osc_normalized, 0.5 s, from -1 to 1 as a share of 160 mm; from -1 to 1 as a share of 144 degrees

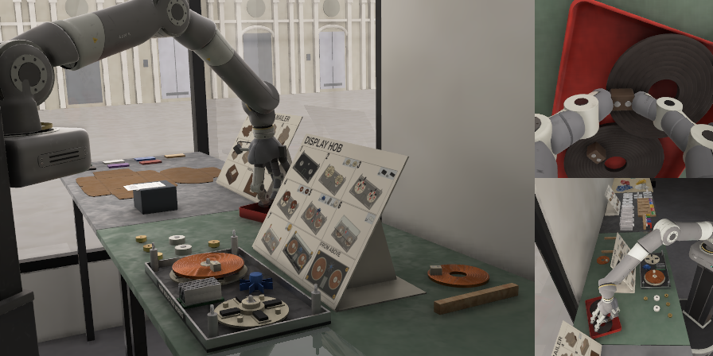R 775 -147 910, 10 -2 -99, 99 -9 10, 15, tips 0 -21 174, 30 95 176, 0 17 177, -30 95 176. Base. Camera -724 -929 1292, 87 46 -19, 46 -89 -4

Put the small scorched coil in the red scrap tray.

[0.007, -0.005, -0.154, 0.000, -0.003, -0.002, 1.00, 0.000, 0.000, 0.000, 0.000, 0.000, 0.000, 0.000, 0.000, 0.000, 0.000, 0.000, 0.000, 0.000, 0.000, 0.000]
